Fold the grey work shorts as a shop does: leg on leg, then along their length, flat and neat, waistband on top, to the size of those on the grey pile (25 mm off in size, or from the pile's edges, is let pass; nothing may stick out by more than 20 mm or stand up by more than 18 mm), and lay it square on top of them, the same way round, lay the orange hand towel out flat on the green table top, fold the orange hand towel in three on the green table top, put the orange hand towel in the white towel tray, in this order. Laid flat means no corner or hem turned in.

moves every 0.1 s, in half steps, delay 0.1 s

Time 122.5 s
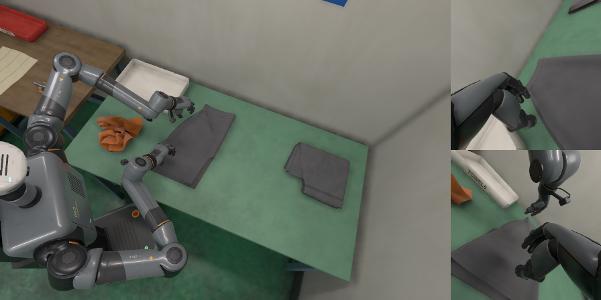C564 R453764360519598510535484592038t517520624i526574624m506574625r485574621e472726251 L470765421501599510416507447037t517480624i526426625m506426624r485426621e363688419

R558484460495488504500 L528482452500530496500
R560486461496486502500 L530484448500532496500
R561488459496486502500 L529486450499532495500
R560488461494486503500e500454444 L525488452499532495500e512490495
R556490468494486503500e500454456 L523492456500532496500e511492497
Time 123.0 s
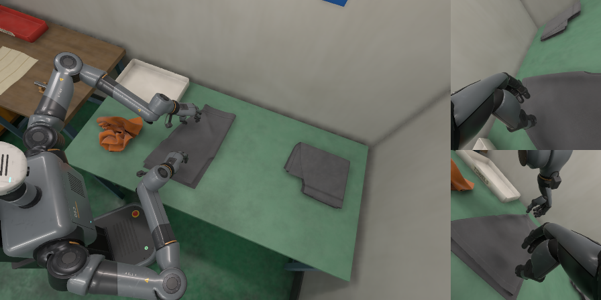C564 R469761349515599508523489597038t517520624i526574624m506574625r485574621e473716234 L477761408509599509404511474037t517480624i526426625m506426624r485426621e365687419

R553492473495486504500e497462466 L523492460500532496500
R548496477496486502500e496468475 L520496465499532497500
R544498480496486500500 L518498469501532498500
R541500482496486500500 L514500471503532499500
R540498484497484501500 L513500473502534501500
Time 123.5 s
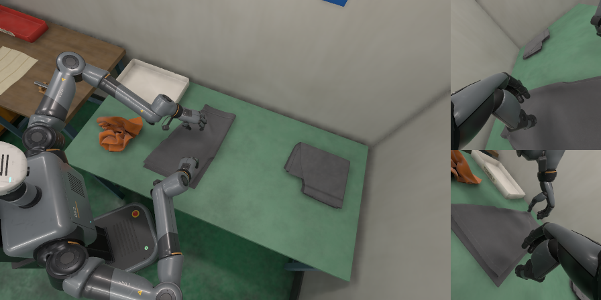C564 R480760343513599506511493599038t517520624i526574624m506574625r485574621e472708227 L482760399512599507401512501037t517480624i526426625m506426624r485426621e368686418

R536498486498484499500 L513500473503534502500
R536500486498484499500 L513498473503532502500
R536500486498484499500 L512498475503530502500
R533500487498484499500 L513498478503530502500
R532500489498484499500 L510502478503532502500
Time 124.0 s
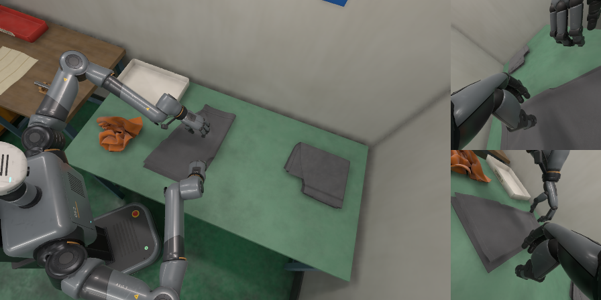C564 R489760339513599506496494600038t517520624i526574624m506574625r485574621e472704225 L485760392512599506405510531037t517480624i526426625m506426624r485426621e375682415

R532498489498486499500 L511500481503530502500e529484487
R529498489498486499500 L509500480503528502500
R527500490497486498500 L509498480505526503500
R526500492497488498500 L507500483503526502500
R525500494498488499500 L507500483503526502500
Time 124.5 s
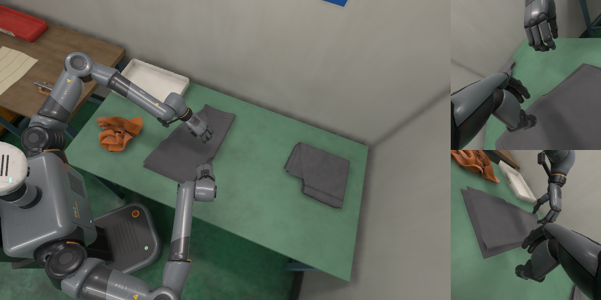C564 R497760337513599506483496598038t517520624i526574624m506574625r485574621e472703226 L488760387513599506416507555037t517480624i526426625m506426624r485426621e380682413

R525500494497488501500 L506500485503524502500
R522500494498490499500 L506498485503522502500
R522498494498490499500 L505500487502522501500
R519500495498490499500 L504500489502520501500
R515500497500490500500 L505500491502518501500
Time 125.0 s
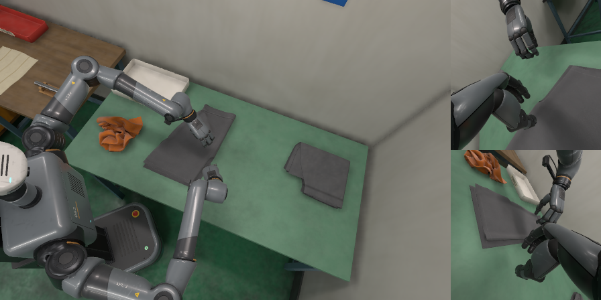C564 R503760335513599506473498596038t517520624i526574624m506574625r485574621e473704228 L489761384513599506430505571037t517480624i526426625m506426624r485426621e384687413

R515500497500492500500 L505500491502518501500
R516500496498492499500 L502500492502516501500
R515500497498492499500e503496511 L503498490502516501500
R512498500500494500500 L502500492502514501500
R512498500500494500500 L503500495502512501500
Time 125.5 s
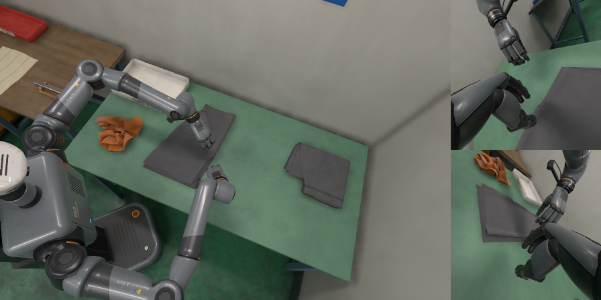C564 R508760334513599506465498594038t517520624i526574624m506574625r485574621e473704231 L490761381513599506442503582037t517480624i526426625m506426624r485426621e388689412

R511500497498494499500 L501500494502512501500
R510500499498494499500 L503500495502512501500
hold
R502500501
hold
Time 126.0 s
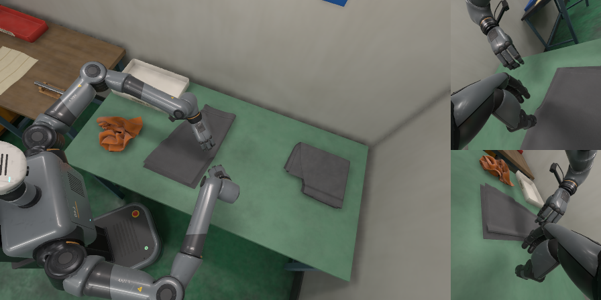C564 R509760334513599506462499593038t517520624i526574624m506574625r485574621e474705232 L491761380513599506448502585037t517480624i526426625m506426624r485426621e390691412

hold
R503498499500498500500 L499498497502504501500
R508498498500496500500 L500500496502508501500
R510500499500496500500 L502500497502510501500
R507502500498496499500 L502500497502510501500
R506500501498494499500 L502498497500508500500
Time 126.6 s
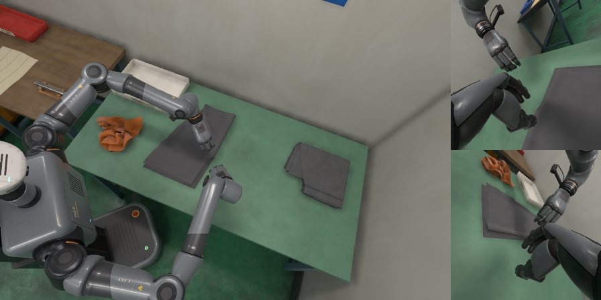C564 R511760334513599506459500591038t517520624i526574624m506574625r485574621e474705234 L491761380512599507453500588037t517480624i526426625m506426624r485426621e391692411

R506498501 L500500496500508500500
R504500500500498500500
R501500498
hold
hold
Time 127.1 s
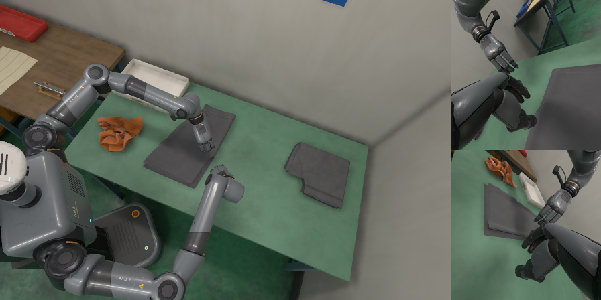C564 R512760334513599506457500590038t517520624i526574624m506574625r485574621e474706235 L491761379512599506457500590037t517480624i526426625m506426624r485426621e392692411

B500500499
B500500492
B500500478
R501500498 L502498497 B500500461
R503500495 B500500447
R502500492 L504498493502502501500 B500500437
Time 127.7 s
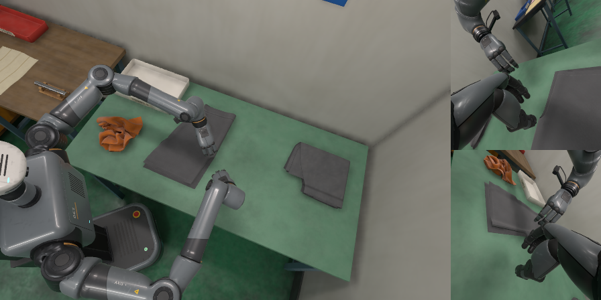C564 R516760319513599504466500594038t517520624i526574624m506574625r485574621e468706224 L500760366513599505466500594037t517480624i526426625m506426624r485426621e404692407

B500500431
B500500428
L498500499 B500500430
B500500434
B500500441
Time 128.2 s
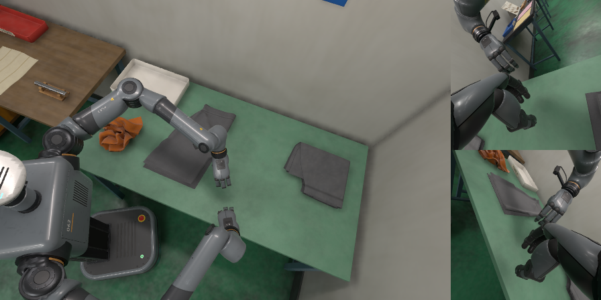C564 R518760277514599501492500600038t517520624i526574624m506574625r485574621e448706198 L515760327514599502492499600037t517480624i526426625m506426624r485426621e433693391

L499500502 B500500452
L498500503 B500500467
R500500504 B500500483
L499500506 B502500496
R500500507 L499500506 B509500501
